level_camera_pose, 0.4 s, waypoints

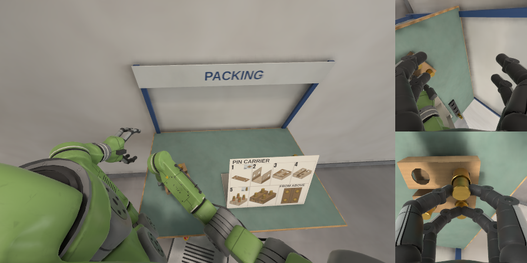R -154 734 280, -5 99 13, -92 1 -40, 18, tips 18 -17 146, 18 18 146, -18 6 142, -18 -5 142. L -283 504 346, 17 71 69, 17 -71 69, 103, tips 19 60 147, 18 -59 147, -18 -59 146, -18 59 146. Base. Head 14 50. Camera 835, 0 77 64, 100 0 0
R461684320495599513408501460018t500500500i500500500m500500500r500500500 L429626336517571569517429569103t500500500i500500500m500500500r500500500 B500500500 E500500

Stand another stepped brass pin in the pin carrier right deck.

R462690320495599513408500460003t500519492i502471485m500485492r500514492 L429626336517571569517429568103
